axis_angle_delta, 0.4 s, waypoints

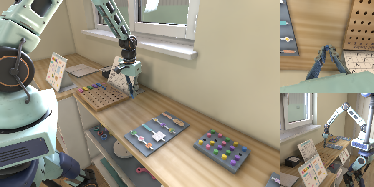R 461 273 856, 7 6 -100, -59 80 1, 14. Base. Camera 204 -481 1281, 33 82 -48, 92 -38 -2

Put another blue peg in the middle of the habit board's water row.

position: -6.6 13.8 0.0; rotation: 0.05 -0.04 1.00 17.3; gripper: 0.8
base: 0.0 0.0 0.0
